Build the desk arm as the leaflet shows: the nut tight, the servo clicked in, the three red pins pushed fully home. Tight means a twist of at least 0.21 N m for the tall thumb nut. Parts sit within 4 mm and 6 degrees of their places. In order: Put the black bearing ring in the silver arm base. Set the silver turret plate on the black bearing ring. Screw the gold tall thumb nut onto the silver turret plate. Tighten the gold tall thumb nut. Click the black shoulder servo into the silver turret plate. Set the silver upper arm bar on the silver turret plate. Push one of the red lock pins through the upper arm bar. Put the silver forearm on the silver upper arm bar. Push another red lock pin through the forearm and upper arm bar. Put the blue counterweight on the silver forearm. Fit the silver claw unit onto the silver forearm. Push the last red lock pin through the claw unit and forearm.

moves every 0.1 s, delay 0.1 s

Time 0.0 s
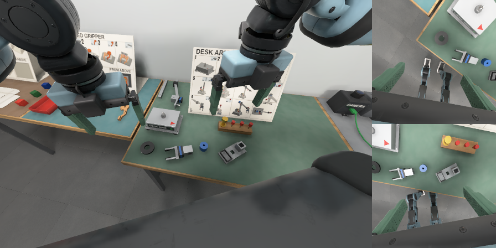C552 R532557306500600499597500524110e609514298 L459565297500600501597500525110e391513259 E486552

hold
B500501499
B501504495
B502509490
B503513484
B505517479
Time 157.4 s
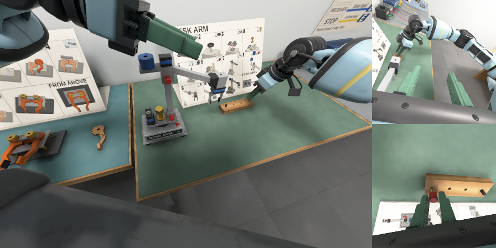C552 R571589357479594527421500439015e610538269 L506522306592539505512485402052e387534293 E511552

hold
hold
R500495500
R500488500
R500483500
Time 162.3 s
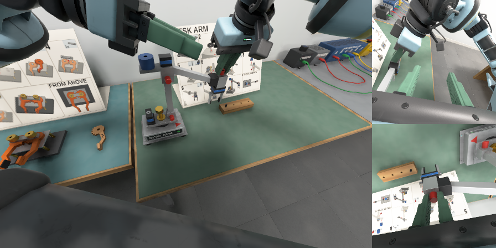C552 R527550337488594532404497472014e595511272 L506522306592539505512485402052e387534293 E511552

hold
R499503500
hold
R500500500500500500500
hold
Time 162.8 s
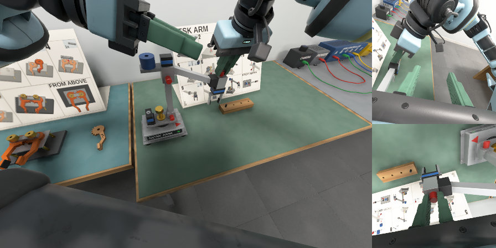C552 R527551337488594533404497472014e595512272 L506522306592539505512485402052e387534293 E511552

hold
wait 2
R500501500500500500513
hold
hold
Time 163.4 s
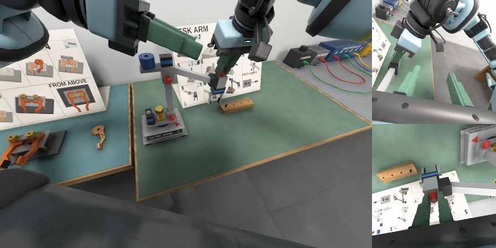C552 R527551337488594533404497472022e595512272 L506522306592539505512485402052e387534293 E511552

hold
hold
R500495499
R501489497
R502479495
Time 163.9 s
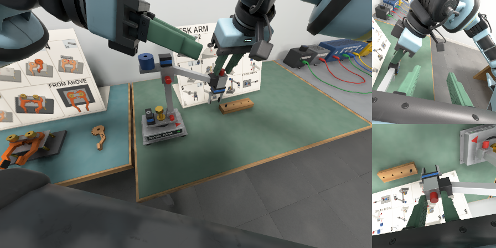C552 R527549336488594533404497472027e595512272 L506522306592539505512485402052e387534292 E511552

R503472495
R502466496
R501462498
R500465499
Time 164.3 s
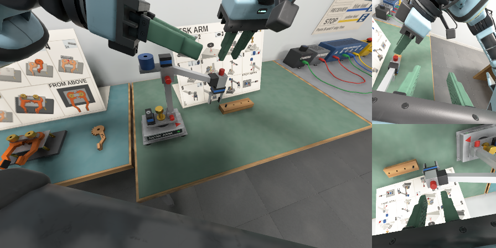C552 R528536335488594533404497472027e595507270 L506522306592539505512485402052e387534293 E511552

R500472500
R500484500
R500494500
hold
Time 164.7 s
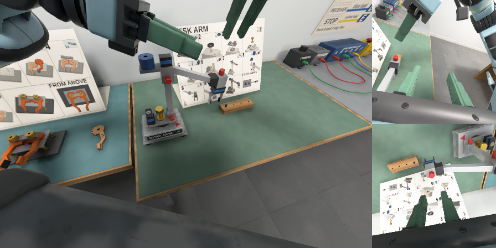C552 R528526334488594533404497472027e591502269 L506522306592539505512485402052e387534293 E511552

hold
hold
hold
hold
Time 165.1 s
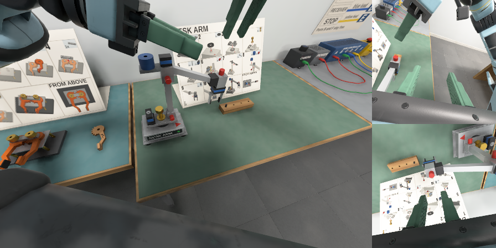C552 R528526334488594533404497472027e591501269 L506522306592539505512485402052e387534293 E511552

hold
hold
hold
hold
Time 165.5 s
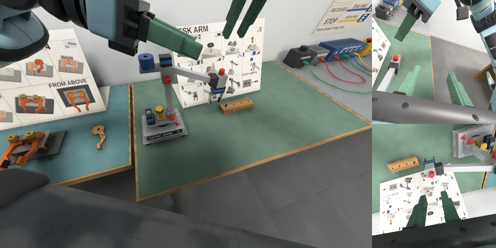C552 R528526334488594533404497472027e591501269 L506522306592539505512485402052e387534293 E511552

done
